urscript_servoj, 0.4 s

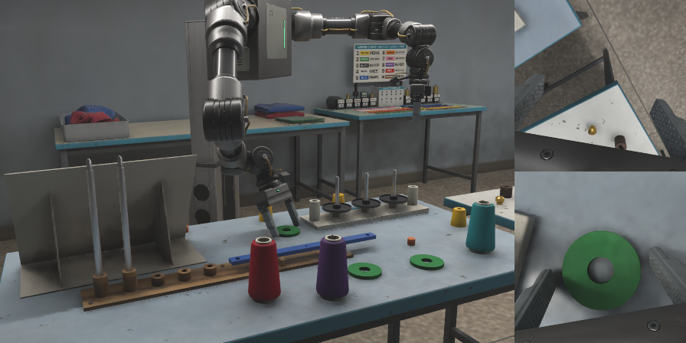R joints 23 46 -118 114 65 -68 -112, 254 -311 15, 43 -15 -89, -33 -94 0, 96. L joints 90 31 -102 84 -78 1 144, 573 263 273, 0 0 -100, 0 100 0, 110. Torso joints 885. Camera 649 -1589 485, -34 91 -22, 94 35 -2
servoj([0.3962, 0.8112, -2.0558, 1.9855, 1.1314, -1.1894, -1.9627]) # right
rq_move(33) # right
servoj([1.5760, 0.5325, -1.7800, 1.4700, -1.3664, 0.0257, 2.5106]) # left
rq_move(0) # left
set_torso([0.885])

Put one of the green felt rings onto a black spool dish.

servoj([0.3953, 0.8126, -2.0594, 1.9924, 1.1488, -1.1881, -1.9765]) # right
rq_move(42) # right
